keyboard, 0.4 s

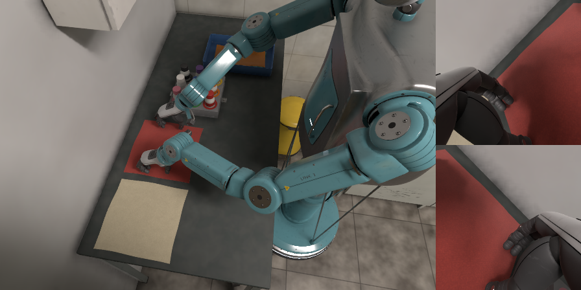R -182 864 641, 0 100 3, -98 0 17, 54, tips 15 12 124, 21 81 125, 4 81 125. L -215 864 450, 0 100 -3, 98 0 -17, 53, tips 15 -13 125, 21 -81 125, 4 -81 125. Base. Camera 885, 0 84 54, 100 0 0

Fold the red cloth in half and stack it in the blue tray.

R> f10 w1 L> f10 w1 x1
